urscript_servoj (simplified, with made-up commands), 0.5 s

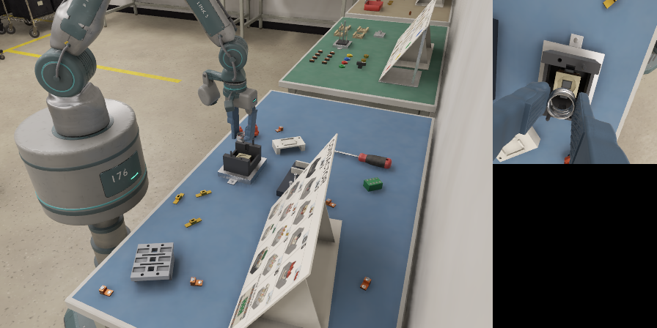R joints -32 28 122 3 30 -64, 409 246 131, -1 2 -100, -100 -6 1, 29. Torso joints 269. Base. Camera 993 -595 732, -45 69 -57, 84 54 -2
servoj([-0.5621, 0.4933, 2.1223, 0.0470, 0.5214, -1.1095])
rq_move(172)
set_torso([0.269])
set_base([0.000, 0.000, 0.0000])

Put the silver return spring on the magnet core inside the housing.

servoj([-0.5794, 0.6008, 2.1265, 0.0772, 0.4074, -1.1834])
rq_move(200)
